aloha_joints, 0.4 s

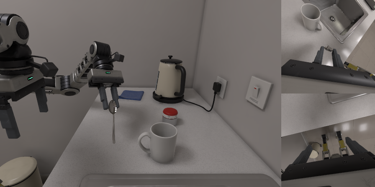R joints 112 14 -81 100 -66 100 -90, 341 9 1061, 0 0 -100, 0 -100 0, 110. L joints 68 35 -35 91 86 -93 -5, 525 127 1045, 25 -61 -75, -81 -55 18, 27. Torso joints 346. Camera 607 -348 1275, 3 93 -37, 100 -2 2
[1.193, 0.608, -0.615, 1.595, 1.504, -1.616, -0.096, 0.25, 1.959, 0.238, -1.415, 1.737, -1.153, 1.738, -1.577, 1.00, 0.346]

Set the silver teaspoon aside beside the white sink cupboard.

[1.146, 0.625, -0.639, 1.665, 1.458, -1.577, -0.299, 0.16, 1.959, 0.238, -1.416, 1.737, -1.153, 1.738, -1.577, 1.00, 0.346]
